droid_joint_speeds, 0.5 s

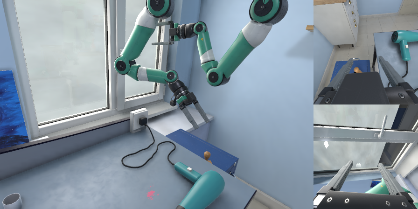R joints -59 20 132 -154 75 82, 164 274 578, 9 98 -16, -8 -15 -98, 80. L joints -89 -37 127 29 -47 -39, -84 -45 245, -35 -68 -64, -89 46 0, 80. Torso joints 320. Base. Camera -799 -34 587, 90 24 -37, 29 -95 8

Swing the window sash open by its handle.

[0.00, 0.17, 0.05, -0.02, 0.19, 0.09, 0.00, 0.00, 0.00, 0.02, -0.01, -0.02, 0.01, 0.00, -0.053, 0.000, 0.000, 0.000]
